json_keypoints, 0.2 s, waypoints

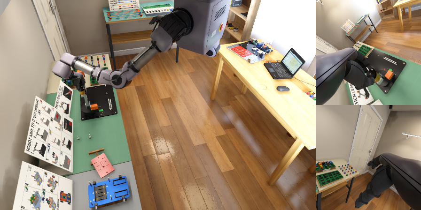R 474 -277 1247, 43 27 -86, 90 -22 38, 96, tips 15 -12 123, 26 105 124, 5 106 125, -16 106 122, -40 102 103. L 549 426 1110, -1 1 -100, -47 88 1, 22, tips 14 -28 124, 22 -66 125, 5 -64 125, -12 -60 121, -31 -61 109. Base. Camera -427 1021 1947, 41 -60 -69, -83 -56 0
{"right": {"points": [421.7, -309.0, 1350.1, 421.7, -263.9, 1224.7, 525.7, -289.8, 1269.0], "thumb": [15.0, -12.0, 123.1], "index": [25.9, 105.4, 124.4], "middle": [5.0, 106.2, 125.3], "ring": [-16.1, 106.2, 121.7], "little": [-39.7, 102.0, 103.2]}, "left": {"points": [549.9, 425.1, 1229.5, 538.9, 444.8, 1109.8, 558.5, 407.7, 1109.3], "thumb": [14.3, -28.2, 124.2], "index": [22.1, -65.9, 125.5], "middle": [5.0, -64.4, 124.6], "ring": [-11.9, -59.7, 121.4], "little": [-31.0, -61.2, 109.4]}, "base": [0.0, 0.0, 0.000]}

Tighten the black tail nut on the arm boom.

{"right": {"points": [421.1, -309.1, 1349.7, 421.0, -264.0, 1224.3, 525.0, -289.9, 1268.5]}, "left": {"points": [549.8, 424.6, 1228.5, 526.2, 439.4, 1108.9, 570.0, 411.7, 1108.1], "thumb": [14.3, -22.1, 123.7], "index": [22.2, -70.9, 125.5], "middle": [5.0, -70.4, 124.6], "ring": [-12.9, -67.7, 121.4], "little": [-32.5, -68.3, 109.4]}, "base": [0.0, 0.2, 0.000]}
